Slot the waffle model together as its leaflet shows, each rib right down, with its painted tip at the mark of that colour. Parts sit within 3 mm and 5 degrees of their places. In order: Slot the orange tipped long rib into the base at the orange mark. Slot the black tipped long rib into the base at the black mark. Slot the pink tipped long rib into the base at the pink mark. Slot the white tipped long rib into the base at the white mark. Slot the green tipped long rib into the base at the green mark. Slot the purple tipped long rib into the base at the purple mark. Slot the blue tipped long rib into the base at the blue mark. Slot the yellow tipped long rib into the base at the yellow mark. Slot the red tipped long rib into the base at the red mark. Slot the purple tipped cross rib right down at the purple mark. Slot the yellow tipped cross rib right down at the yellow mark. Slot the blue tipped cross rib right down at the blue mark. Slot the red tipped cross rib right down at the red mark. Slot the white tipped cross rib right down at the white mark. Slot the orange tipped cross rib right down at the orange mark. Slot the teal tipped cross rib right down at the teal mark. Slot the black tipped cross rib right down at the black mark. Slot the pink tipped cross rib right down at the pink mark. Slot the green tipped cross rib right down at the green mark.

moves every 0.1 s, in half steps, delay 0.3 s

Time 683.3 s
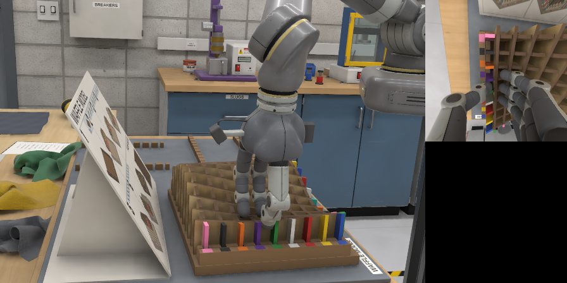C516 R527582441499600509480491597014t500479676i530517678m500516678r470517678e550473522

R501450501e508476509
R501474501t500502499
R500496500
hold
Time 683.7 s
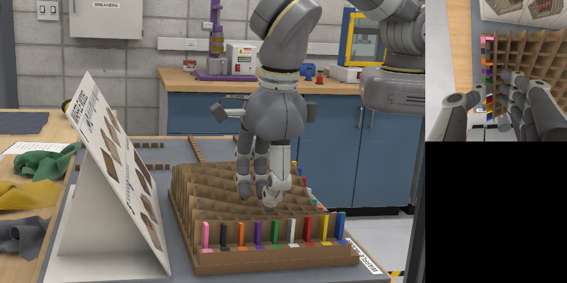C516 R527573441498600509480491598013t500480677i530517678m500516678r470517678e551470524

hold
R519480521t500491500i500508500m500509500r500508500
R538460541t500483500i500517500m500517500r500517500
R546446550t500476500i500524500m500522500r500524500
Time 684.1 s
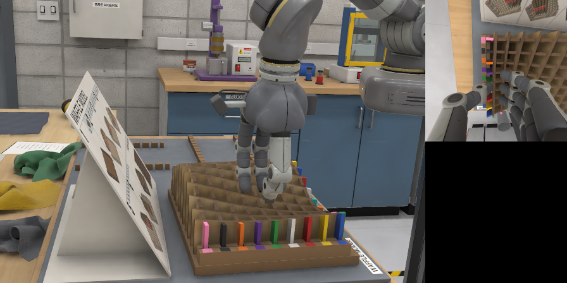C516 R527571441499600509480491597012t500481676i530517678m500516678r470517678e552468524

R547446552t500472500i500528500m500524501r500527500
R543452547t500471500i500527500m500528500r500527500e518448549
R536458543t500478500i500520500m500522500r500521500e515458543
R526468531
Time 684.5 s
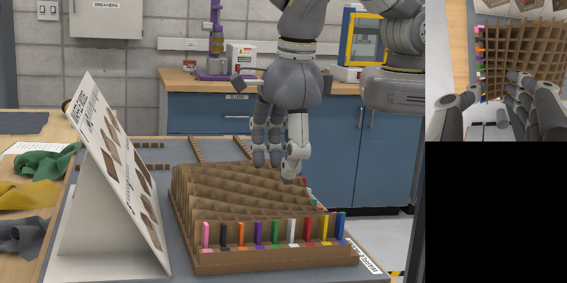C516 R536561451498600509480491598052t500461676i530538678m500537678r470538678e555455535

R515480516
hold
R501498501
hold
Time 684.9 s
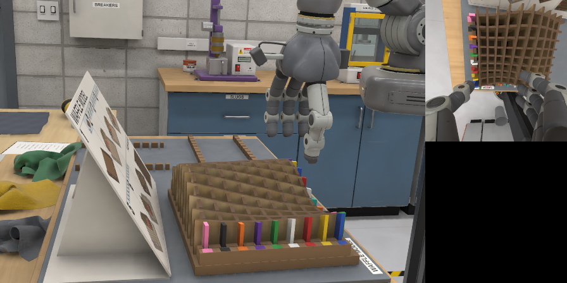C516 R542554458498600509480491598094t500440676i530557678m500558678r470558678e558447542

hold
R501500499
hold
hold
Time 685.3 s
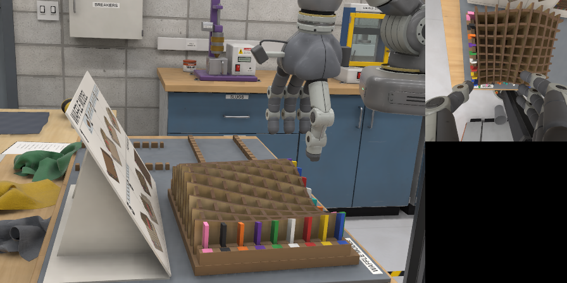C516 R542554458498600509480491597095t500440676i530558678m500558678r470559678e558447542

hold
hold
hold
hold
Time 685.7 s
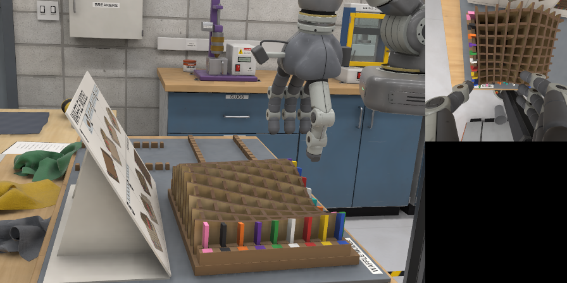C516 R542554458499600509480491597095t500440676i530558678m500558678r470559678e558447542

hold
hold
hold
hold
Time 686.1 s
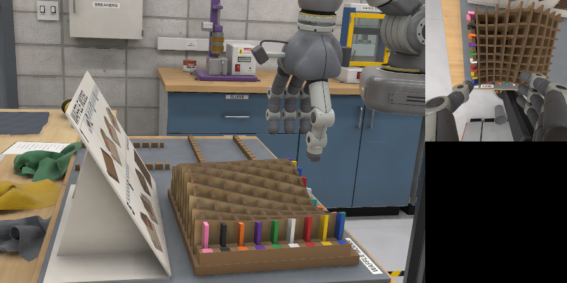C516 R542554458499600509480491597095t500440676i530558678m500558678r470559678e558447542

hold
